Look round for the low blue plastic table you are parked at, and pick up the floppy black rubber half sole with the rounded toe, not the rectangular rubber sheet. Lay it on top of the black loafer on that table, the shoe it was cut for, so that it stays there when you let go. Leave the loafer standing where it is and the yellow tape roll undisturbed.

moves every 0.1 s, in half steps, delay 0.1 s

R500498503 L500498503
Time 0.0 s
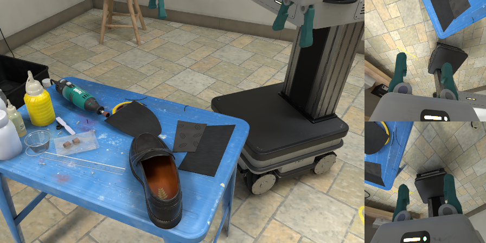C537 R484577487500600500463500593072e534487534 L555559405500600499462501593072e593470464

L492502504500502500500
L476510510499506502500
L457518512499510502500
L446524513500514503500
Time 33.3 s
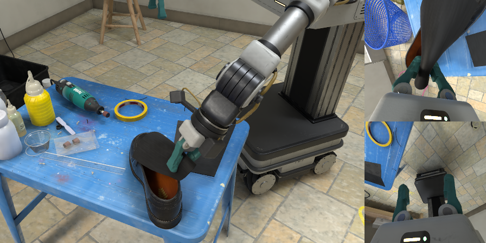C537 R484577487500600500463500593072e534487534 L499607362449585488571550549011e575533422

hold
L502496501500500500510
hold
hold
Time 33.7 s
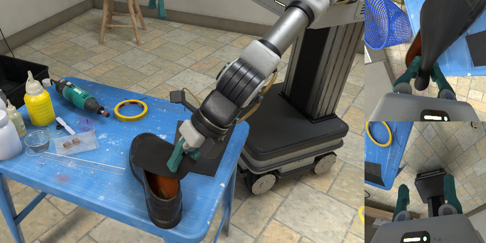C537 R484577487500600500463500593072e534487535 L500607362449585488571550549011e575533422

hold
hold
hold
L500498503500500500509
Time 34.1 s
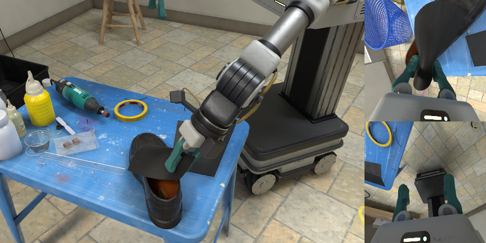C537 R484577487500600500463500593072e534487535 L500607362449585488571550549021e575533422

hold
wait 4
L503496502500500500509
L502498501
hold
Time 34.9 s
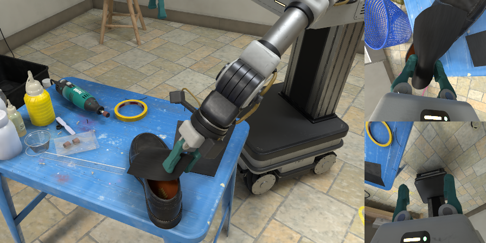C537 R484577487500600500463500593072e534487534 L499608362449585488571550549030e575534422

L500498503
hold
hold
hold
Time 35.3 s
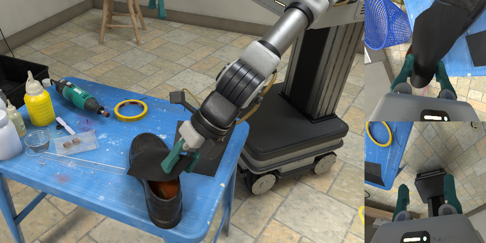C537 R484577487500600500463500593072e534487534 L500608362449585488571550549039e575534422

hold
hold
L502500501499500502508
L500502500
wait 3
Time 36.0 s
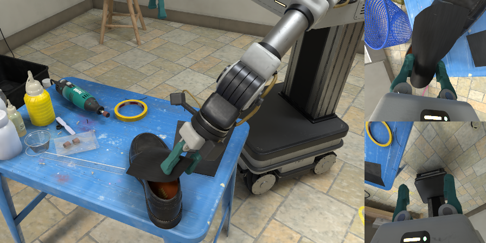C537 R484577487500600500463500593072e534487535 L499608362448585488571551549047e575535422

hold
hold
hold
hold
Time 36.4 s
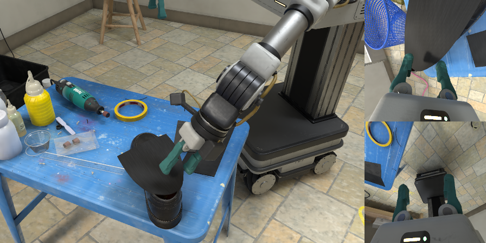C537 R484577487500600500463500593072e534487535 L499608362448585488571551549047e575535422

hold
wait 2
L503496502498500499525
L505490503
L511482505
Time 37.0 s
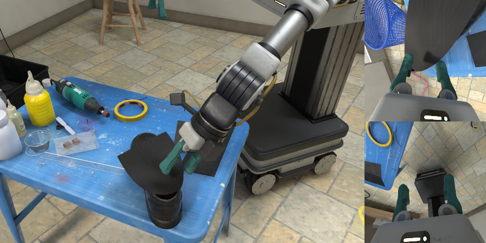C537 R484577487500600500463500593072e534487534 L499608362448585488571550549047e575534422

L517474504
L523468506
L526460509
L528454512
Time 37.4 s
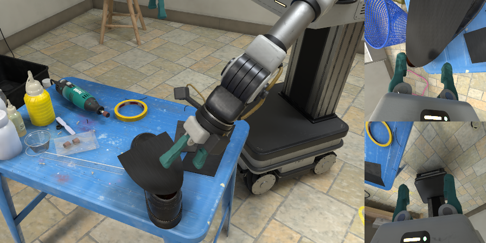C537 R484577487500600500463500593072e534487534 L502605362449585487571551549072e578528421

L531450515
L534448517
L538446519
L539444521
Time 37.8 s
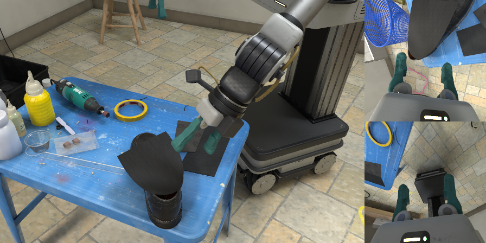C537 R484577487500600500463500593072e534487534 L508596365449585487571551549072e584517421

L539442521
L539442521
L538446522
L535454520
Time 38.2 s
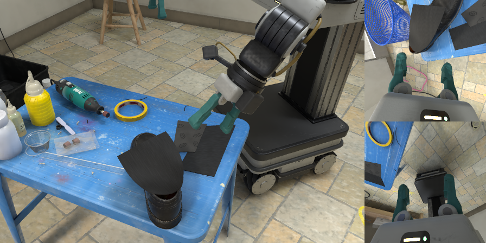C537 R484577487500600500463500593072e534487534 L515586368449585487571551549072e592505423

L529462518
L522468513
L513478509
hold
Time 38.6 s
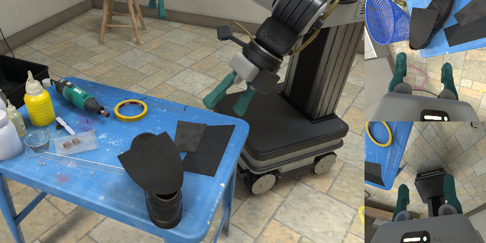C537 R484577487500600500463500593072e534487534 L521579371449585487571551549072e597498426

hold
L500498503
hold
hold
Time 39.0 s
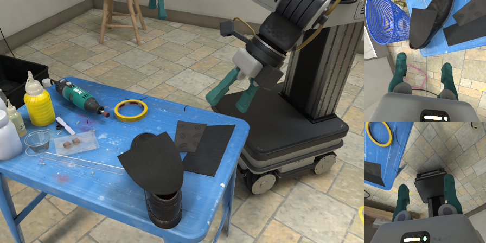C537 R484577487500600500463500593072e534487534 L521578372449585487571550549072e598497427

hold
hold
hold
hold
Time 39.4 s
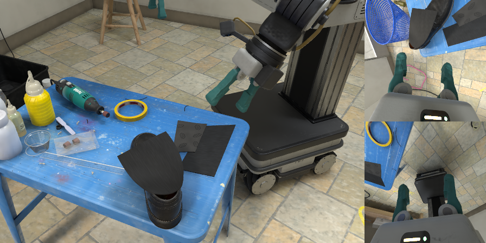C537 R484577487500600500463500593072e534487534 L521578372449585487571550549072e598497427

hold
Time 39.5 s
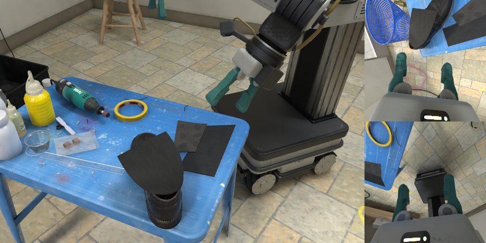C537 R484577487500600500463500593072e534487534 L521578372449585487571550549072e598497427

hold
hold
hold
hold
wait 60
done
